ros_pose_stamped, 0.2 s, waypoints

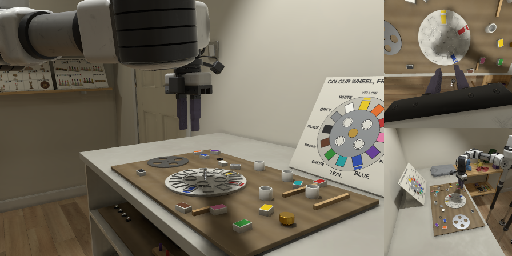R 617 -6 167, 0 0 -100, 28 -96 0, 30. Base. Camera 285 -664 273, 45 88 -15, 89 -46 -3
pose: {position: {x: 0.6168, y: -0.0063, z: 0.1665}, orientation: {x: -0.990, y: -0.141, z: 0.001, w: 0.002}}
gripper: {position: 0.0304}
base: {forward: 0.0000, left: 0.0000, turn_left: 0.000}

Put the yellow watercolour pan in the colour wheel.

pose: {position: {x: 0.6360, y: -0.0701, z: 0.1525}, orientation: {x: -0.985, y: -0.171, z: 0.002, w: -0.002}}
base: {forward: -0.0002, left: 0.0000, turn_left: 0.000}
